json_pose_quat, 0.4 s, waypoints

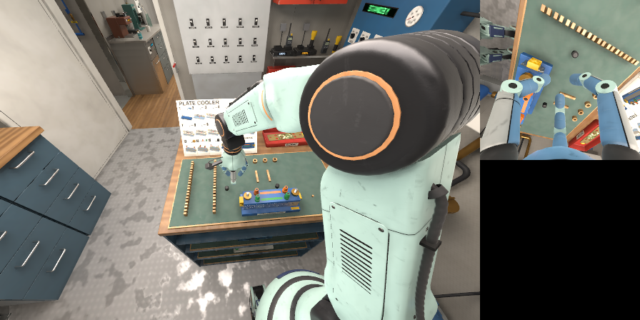R 422 197 157, -1 -1 -100, 100 -8 0, 36, tips 0 -26 147, 23 13 147, -22 13 147. Base. Head -5 49. Camera 46 204 680, 66 -5 -75, -8 -100 0
{"arm": {"position": [0.422, 0.197, 0.157], "rotation": [0.000, 0.735, 0.678, -0.004], "gripper": 0.036, "thumb": [0.000, -0.026, 0.147], "index": [0.023, 0.013, 0.147], "middle": [-0.022, 0.013, 0.147]}, "base": [0.000, 0.000, 0.000], "head": [-0.080, 0.849]}

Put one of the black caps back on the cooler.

{"arm": {"position": [0.454, 0.233, 0.119], "rotation": [-0.001, 0.731, 0.683, 0.000], "index": [0.022, 0.013, 0.147]}, "base": [0.000, 0.000, -0.001]}
